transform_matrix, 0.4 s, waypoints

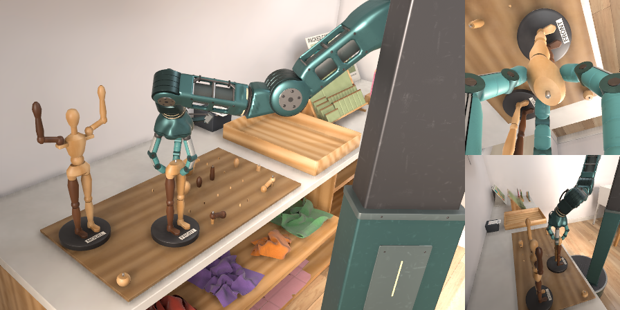R 110 498 217, 0 0 -100, -99 14 0, 39, tips 0 -26 151, 26 15 152, -24 14 152. Base. Camera -921 451 785, 88 -9 -46, -7 -100 6
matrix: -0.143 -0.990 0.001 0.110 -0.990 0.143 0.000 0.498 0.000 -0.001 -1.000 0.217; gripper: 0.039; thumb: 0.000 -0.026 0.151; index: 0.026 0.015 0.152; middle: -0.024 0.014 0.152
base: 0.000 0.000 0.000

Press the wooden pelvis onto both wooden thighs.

matrix: -0.143 -0.990 0.001 0.110 -0.990 0.143 0.000 0.498 0.000 -0.001 -1.000 0.223; gripper: 0.021; thumb: 0.000 -0.011 0.145; index: 0.004 0.002 0.141; middle: -0.005 0.004 0.143
base: 0.000 0.000 -0.001
